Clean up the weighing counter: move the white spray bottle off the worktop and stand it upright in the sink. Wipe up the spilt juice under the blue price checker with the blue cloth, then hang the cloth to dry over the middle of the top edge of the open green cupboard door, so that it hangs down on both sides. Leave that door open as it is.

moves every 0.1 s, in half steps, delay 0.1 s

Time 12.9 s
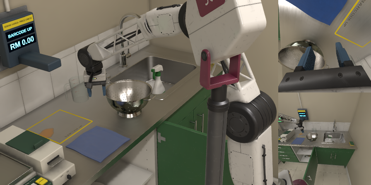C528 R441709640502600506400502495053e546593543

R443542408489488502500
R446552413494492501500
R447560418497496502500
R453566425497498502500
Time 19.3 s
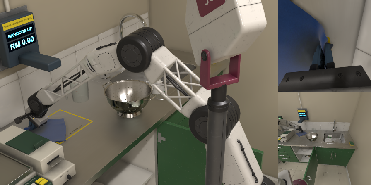C528 R359751645459587528429450550006e494625562

R503506547
R497504527
R479504484
R495504487
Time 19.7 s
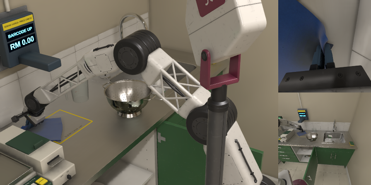C528 R355751648459587528429450550006e492628564

R527504514
R557496510
R572486485500500500490
R580472459
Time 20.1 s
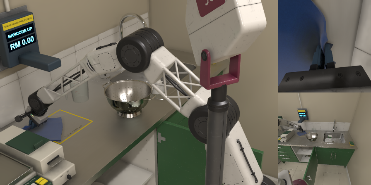C528 R362750648459586529429450550006e494626564

R585460443
R586450437
R587450439
R587448443499500498500
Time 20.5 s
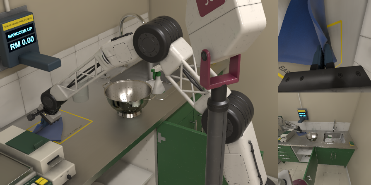C528 R380742637458586529430449550005e509614554

R588448445
R589446447495504496500
R591444450493508492500
R595442455489510490500
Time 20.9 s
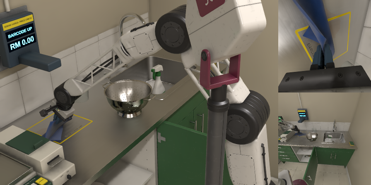C528 R399731625460587528430451552005e527602543

R596442462486514488500
R598438465484518484500
R598436470480520482500
R599438471479522480500
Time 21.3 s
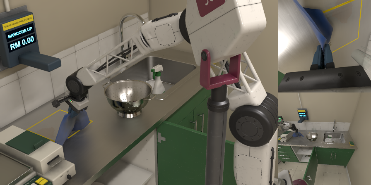C528 R419718617471593523432463563005e545594533

R598438470479522480500
R600438469480522482500
R601440470480522482500
R605450473481524483500
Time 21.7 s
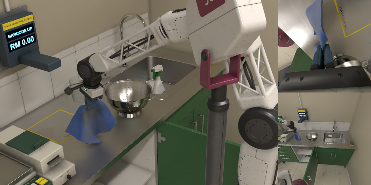C528 R440705611486598513440481578005e560588524

R608460475484528484500
R616480480485532486500
R616494484487534489500
R616512492491536493500e552488462
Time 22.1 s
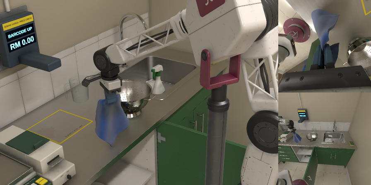C528 R464699606497600503456496590005e574585515

R614526495495538496500
R610540497496538498500
R609546500498538497500
R608548501499538498500
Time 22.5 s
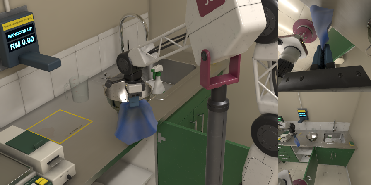C528 R487705605499600500482500598005e585584507

R606546502500538500500
R606548502500540500500
R606548502501540497500
R606546502501538497500
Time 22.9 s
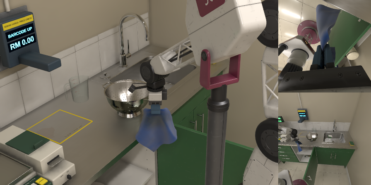C528 R510716606499600500510500599005e591585500

R606548502499538498500
R606548502500538500500
R604548503502538499500
R602544502501536497500
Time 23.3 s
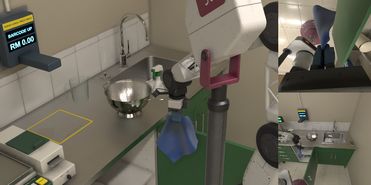C528 R532726606499600500537501593005e593586494

R592542501499532498500
R569532503500526500500
R548520502502518499500
R524508502
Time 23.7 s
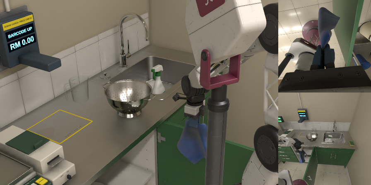C528 R549734606499600500556501583005e592586492

R507502500
hold
hold
hold
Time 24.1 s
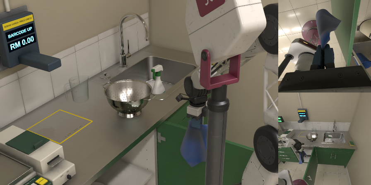C528 R551734607500600500557500582005e592586491

hold
hold
hold
hold
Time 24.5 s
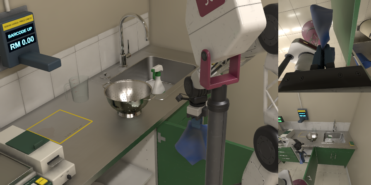C528 R551734607500600500557500582005e592586491

hold
hold
hold
hold
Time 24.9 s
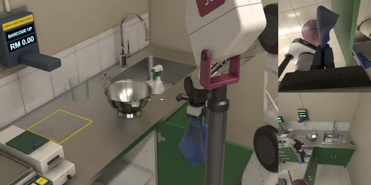C528 R551734607500600500557500582005e592586491

hold
hold
hold
hold
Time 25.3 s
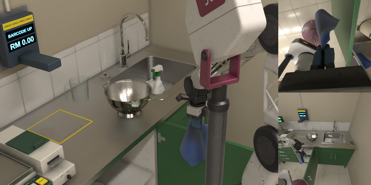C528 R551734607500600500557500582005e592586491

hold
hold
hold
hold
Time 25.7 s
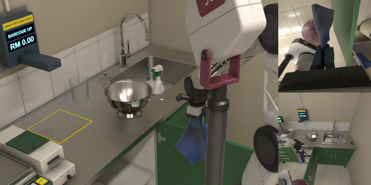C528 R551734607500600500557500582005e592586491

hold
hold
hold
hold
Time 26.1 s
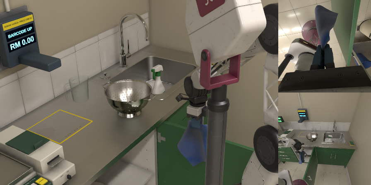C528 R551734607500600500557500582005e592586491

hold
hold
hold
hold
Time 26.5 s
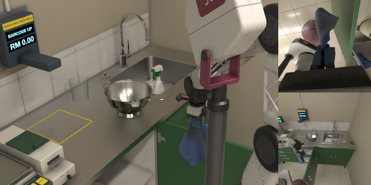C528 R551734607500600500557500582005e592586491

hold
hold
hold
hold
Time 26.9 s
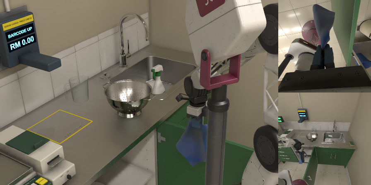C528 R551734607500600500557500582005e592586491

hold
hold
hold
hold
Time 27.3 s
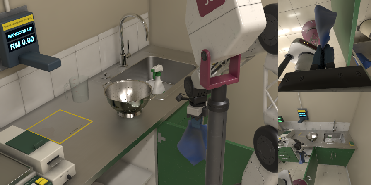C528 R551734607500600500557500582005e592586491

hold
hold
hold
hold
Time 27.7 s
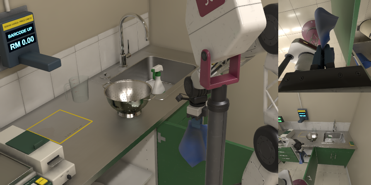C528 R551734607500600500557500582005e592586491

hold
hold
hold
hold
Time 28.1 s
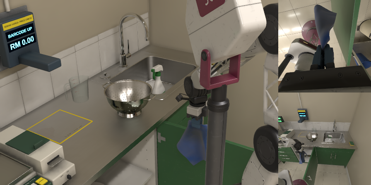C528 R551734607500600500557500582005e592586491

hold
hold
hold
hold
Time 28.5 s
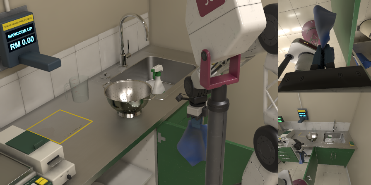C528 R551734607500600500557500582005e592586491

hold
hold
hold
hold
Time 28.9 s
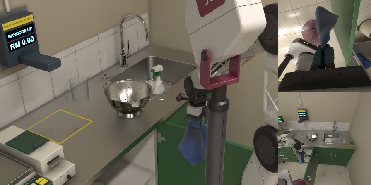C528 R551734607500600500557500582005e592586491

hold
hold
hold
hold
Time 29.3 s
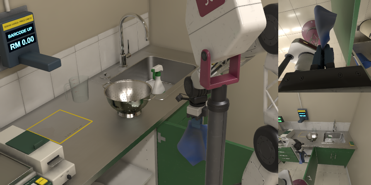C528 R551734607500600500557500582005e592586491

hold
hold
hold
hold
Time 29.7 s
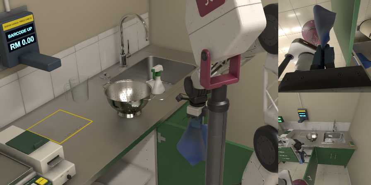C528 R551734607500600500557500582005e592586491

hold
hold
hold
hold
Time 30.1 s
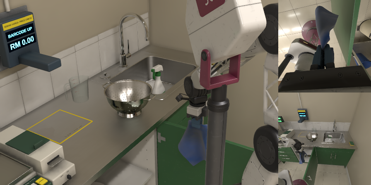C528 R551734607500600500557500582005e592586491

hold
hold
hold
hold
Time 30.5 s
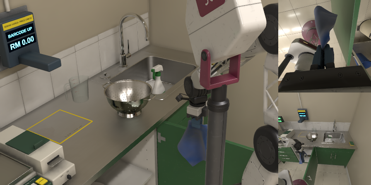C528 R551734607500600500557500582005e592586491

hold
hold
hold
R509508511
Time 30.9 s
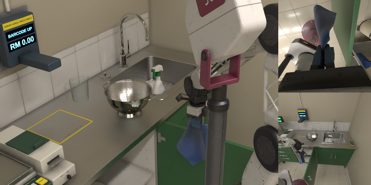C528 R551734607500600500557500582005e592586491

R517516525
R529530541
R540540555
R549548566499502498500
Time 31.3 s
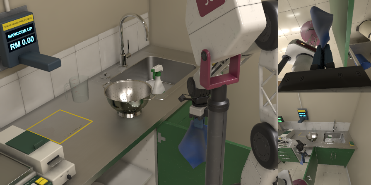C528 R556739613499600500557500582005e589586497

R551550574
R549548571
R545542564
R544542558
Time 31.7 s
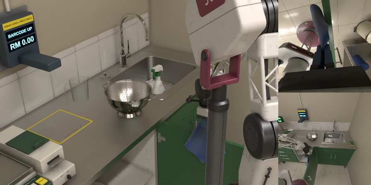C528 R566749628500600499558501582005e584587518

R540542555
R531542544
R523540535
R517542525
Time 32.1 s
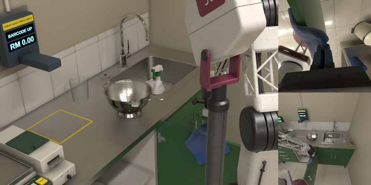C528 R574758638500600499558500582005e584590534

R514544520
R512538516
R510530513
R504516507
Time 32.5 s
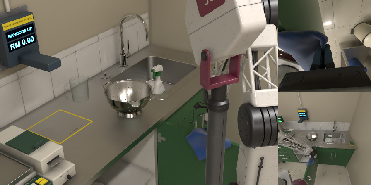C528 R577766643500600500558500582005e584593545

R501506502
hold
hold
hold
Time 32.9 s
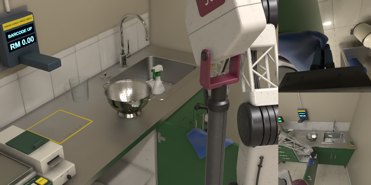C528 R577768643500600500558500582005e584594548

hold
hold
hold
hold
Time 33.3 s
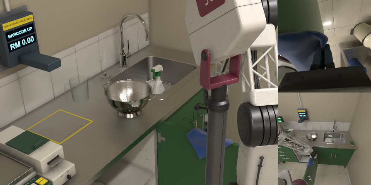C528 R577768643500600500558500582005e584594547

hold
hold
hold
hold
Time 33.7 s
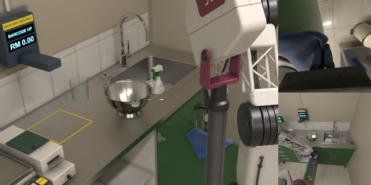C528 R577768643500600500558500582005e584594547

hold
R500500500500500500533
hold
hold
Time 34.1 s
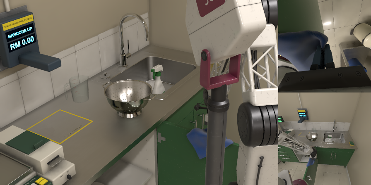C528 R577768643500600500557500582008e584594547

hold
hold
hold
R501494502
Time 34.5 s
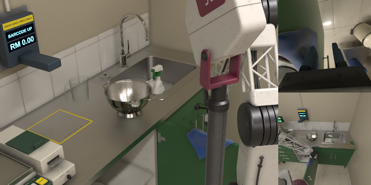C528 R577768643500600500558500582038e584594547

R503482505
R507468508
R512454512
R522446513500500500507
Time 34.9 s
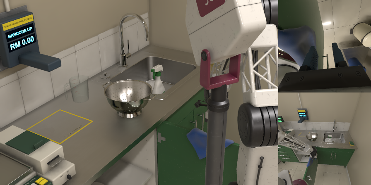C528 R578763644500600500558500582038e584593545

R536444509
R551444504500500500518
R568442504
R578440502500500500513
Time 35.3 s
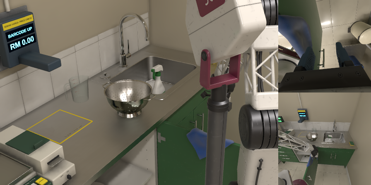C528 R587751646500600500558500582056e586590537

R582442500
R577444501500500500509
R570448500
R558458500499500498503
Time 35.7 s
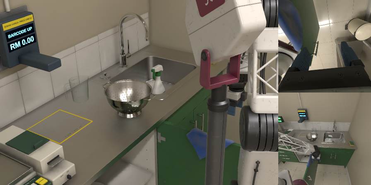C528 R603739646499600500558500582077e589588528

R542470501
R526482501
hold
hold
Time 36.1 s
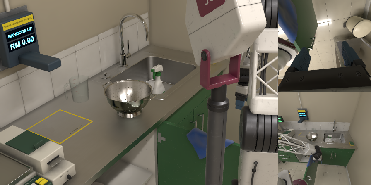C528 R612733646500600500558500582080e590587525

hold
hold
hold
hold
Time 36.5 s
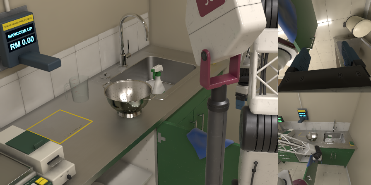C528 R611733646500600500558500582080e590587525

hold
hold
hold
hold
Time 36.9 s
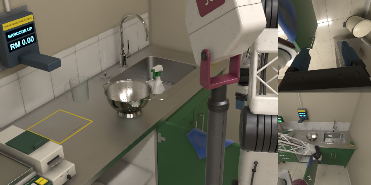C528 R611733646500600500558500582080e590587525

hold
hold
hold
hold
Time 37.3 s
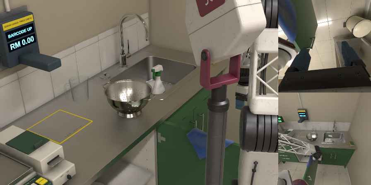C528 R611733646500600500558500582080e590587525

hold
hold
